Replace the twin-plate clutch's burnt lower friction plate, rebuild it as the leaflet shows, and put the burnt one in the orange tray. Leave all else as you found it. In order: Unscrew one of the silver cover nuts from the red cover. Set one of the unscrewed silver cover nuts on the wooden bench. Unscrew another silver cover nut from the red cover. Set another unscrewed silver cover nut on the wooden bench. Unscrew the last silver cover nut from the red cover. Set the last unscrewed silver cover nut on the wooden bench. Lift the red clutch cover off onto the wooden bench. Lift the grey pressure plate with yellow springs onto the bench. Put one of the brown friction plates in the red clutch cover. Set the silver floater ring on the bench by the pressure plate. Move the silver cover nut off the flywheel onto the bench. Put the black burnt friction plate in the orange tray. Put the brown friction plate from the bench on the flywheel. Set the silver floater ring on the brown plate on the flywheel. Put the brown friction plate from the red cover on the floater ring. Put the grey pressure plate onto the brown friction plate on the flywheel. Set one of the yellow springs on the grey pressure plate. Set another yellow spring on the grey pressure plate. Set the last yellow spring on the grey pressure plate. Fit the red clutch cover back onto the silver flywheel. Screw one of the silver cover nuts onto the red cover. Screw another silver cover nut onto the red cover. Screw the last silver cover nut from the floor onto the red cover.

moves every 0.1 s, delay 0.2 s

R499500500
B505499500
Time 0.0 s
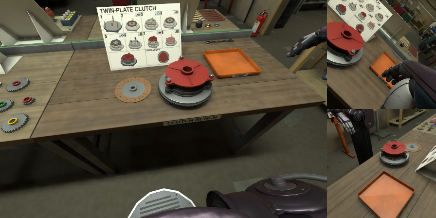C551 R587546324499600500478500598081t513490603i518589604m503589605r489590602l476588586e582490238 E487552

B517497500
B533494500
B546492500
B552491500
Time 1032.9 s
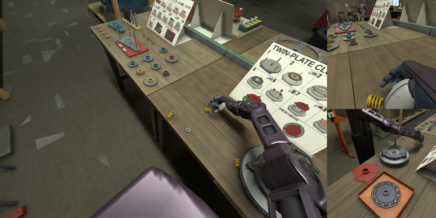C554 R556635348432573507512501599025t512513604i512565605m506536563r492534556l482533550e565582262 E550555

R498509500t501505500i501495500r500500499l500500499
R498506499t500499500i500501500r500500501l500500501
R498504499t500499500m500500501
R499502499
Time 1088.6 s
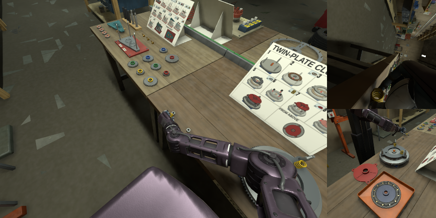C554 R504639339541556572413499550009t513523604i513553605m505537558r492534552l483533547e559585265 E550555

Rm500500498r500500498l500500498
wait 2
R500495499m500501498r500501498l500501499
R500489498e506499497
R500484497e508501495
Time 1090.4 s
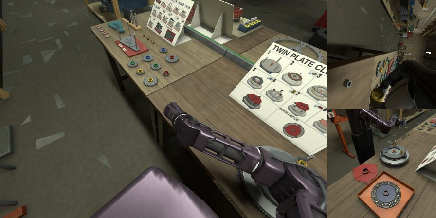C554 R512616332539566564415499552010t513523604i513553605m506538553r491535547l482535542e571584256 E550555

hold
hold
R508495496497501502500
R516491492494502504500
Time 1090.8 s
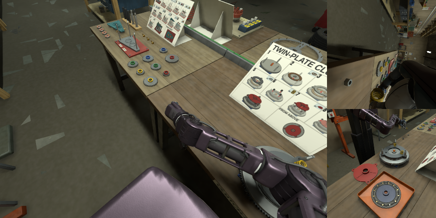C554 R512616332539566564415499552010t513523604i513553605m506538553r491535547l482535542e571584256 E550555

R522490489493503504500
R523492488492503504500
R523493489492502505500
R523493489492502506500
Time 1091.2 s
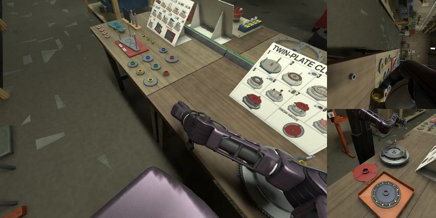C554 R519614328538572558416500555010t513523604i513553605m506538553r491535547l482535542e576580254 E550555

R525493488492503506500
R526493487492503505500
R526493486491503505500
R525492487491504506500
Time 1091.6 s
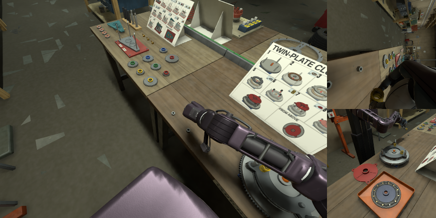C554 R529611323533581548418499558010t513523604i513553605m506538553r491535547l482535542e584574248 E550555

R525492488491505506500
R525493488492505506500
R526494488492505506500
R526494488491505507500
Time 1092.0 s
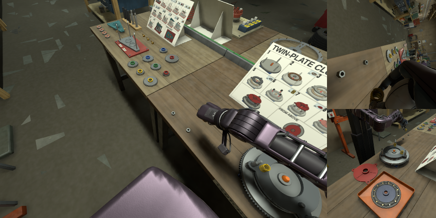C554 R540608316528590535422499563010t513523604i513553605m506538553r491535547l482535542e592566239 E550555

R526494489491505507500e511483483
R527494489491506507500
R527493488492506507500
R526493488492505508500
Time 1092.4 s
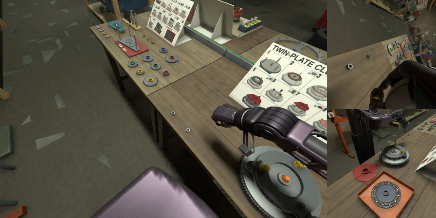C554 R550606311521595523427500568010t513523604i513553605m506538553r491535547l482535542e596562233 E550555

R526494487491505508500
R526495487491505508500
R525494486492505508500
R524495484493504508500t500514496r500501500
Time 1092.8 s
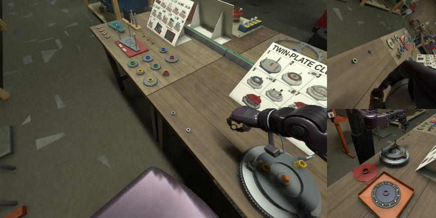C554 R561604306511599510432500573010t513523604i513553605m506538553r491535547l482535542e599558225 E550555

R523495482493503508500
R523496481492503508500
R522498481492503508500
R521498481492503509500
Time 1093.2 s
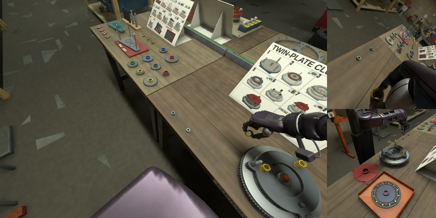C554 R571602298499600500436499577010t513524604i513553605m506538553r491536547l482535542e601558218 E550555

R520499481493502509500
R519499481493502509500e501499489
R519501481493502509500
R519500481492502509500
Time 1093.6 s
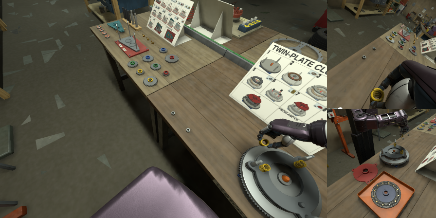C554 R580601289485598489439499580009t512524604i513553605m506538553r491536547l482535542e601559210 E550555

R517501481493501508500e501498493
R516501481493501508500e501493493
R516501481493501508500e501491494
R515500480494501508500e501491494
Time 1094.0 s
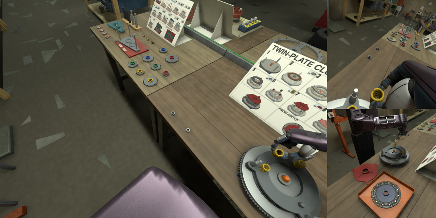C554 R588602280472594480441500581009t512524604i513553605m506538553r491536547l482535542e602558207 E550555

R514501479495501507500e501493492
R514501478495501506500e500493491
R513502477495501505500e500493491
R512502476496501505500e500491490
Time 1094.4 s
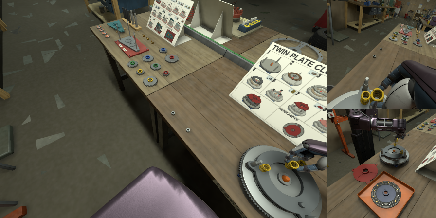C554 R593602272463589475442499582009t512524604i513553605m506538553r491536547l482535542e602555205 E550555

R510503475497501503500e500490487
R509502474498500502500e500487487
R508503475e500488487
R507504477e500491488
